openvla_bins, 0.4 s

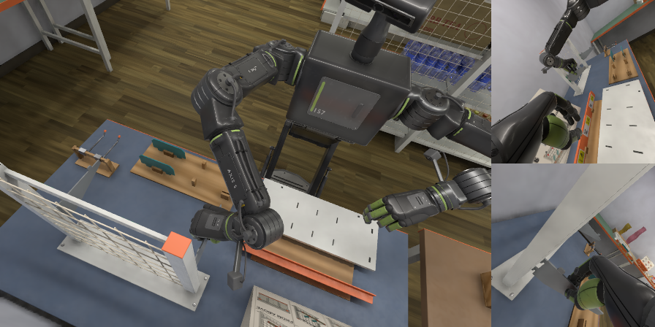R -100 184 654, -14 42 90, -95 -32 0, 0, tips 16 39 124, 25 52 126, 9 51 126, -10 43 56, -22 42 51. L 330 140 666, -38 56 74, 90 5 43, 11, tips 15 -34 124, 24 -59 125, 6 -60 125, -10 -40 66, -22 -39 59. Base. Camera 1632, 11 -55 -83

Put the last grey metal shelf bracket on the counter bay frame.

126 130 126 128 128 128 0 128 128 128 128 128 128 128 128 128 128 128 128 128 128 128 128 128 128 128 128 128 29 128 128 128 128 128 128 128 128 128 128 128 128 128 128 128 128 128 128
